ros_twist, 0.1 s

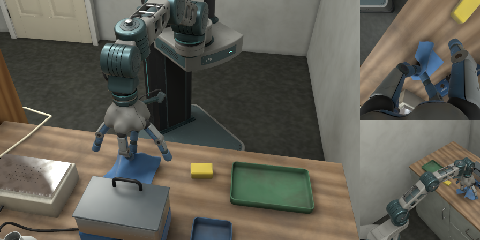R 515 -535 875, 5 -4 -100, 71 -71 7, 1, tips 0 -10 158, 97 0 156, 0 10 158, -97 0 156. Camera 1119 -778 1508, -64 42 -64, 56 83 -1

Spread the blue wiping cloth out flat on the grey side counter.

twist: {linear: {x: -0.110, y: 0.112, z: -0.056}, angular: {x: 0.05, y: 0.05, z: 0.00}}
gripper: {position: 0.000}
thumb: {thumb_x: 0.000, thumb_y: 0.000, thumb_z: 0.000}
index: {index_x: 0.000, index_y: 0.000, index_z: 0.000}
middle: {middle_x: 0.000, middle_y: 0.000, middle_z: 0.000}
ring: {ring_x: 0.000, ring_y: 0.000, ring_z: 0.000}
